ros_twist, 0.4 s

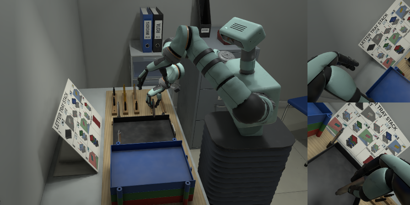R 477 -18 187, 0 0 -100, 100 7 0, 5, tips 13 30 104, 18 48 105, 4 47 105. L 498 253 447, 0 0 -100, -100 0 0, 81, tips 13 10 103, 18 -89 104, 3 -90 105. Base. Camera 564 1072 888, -7 -85 -53, -100 6 3

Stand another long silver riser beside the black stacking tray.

right_twist: {linear: {x: -0.119, y: 0.176, z: -0.004}, angular: {x: 0.00, y: 0.00, z: 0.00}}
right_gripper: {position: 0.000}
right_thumb: {thumb_x: 0.003, thumb_y: 0.001, thumb_z: -0.002}
right_index: {index_x: 0.000, index_y: 0.000, index_z: 0.000}
right_middle: {middle_x: -0.001, middle_y: -0.001, middle_z: -0.004}
left_twist: {linear: {x: 0.000, y: 0.001, z: 0.000}, angular: {x: 0.00, y: 0.00, z: 0.00}}
left_gripper: {position: 0.081}
left_thumb: {thumb_x: 0.000, thumb_y: 0.000, thumb_z: 0.000}
left_index: {index_x: 0.000, index_y: 0.000, index_z: 0.000}
left_middle: {middle_x: 0.000, middle_y: 0.000, middle_z: 0.000}
cmd_vel: {linear: {x: 0.000, y: 0.000}, angular: {z: 0.000}}
